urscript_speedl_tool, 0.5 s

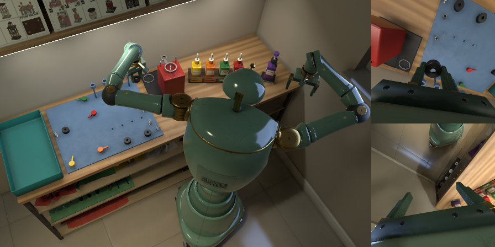R 612 1265 1051, 0 100 0, -95 0 33, 110. L -214 1407 1220, 0 100 0, -82 -1 -57, 37. Base. Camera 2451, 3 83 55, 100 -4 0

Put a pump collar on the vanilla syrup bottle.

speedl(in_tool([0.000, 0.000, 0.000, 0.00, 0.00, 0.00]), a=5) # right
rq_move(0) # right
speedl(in_tool([-0.007, -0.218, -0.093, -0.01, 0.00, 0.18]), a=5) # left
rq_move(192) # left
set_base([0.000, 0.000, 0.000])
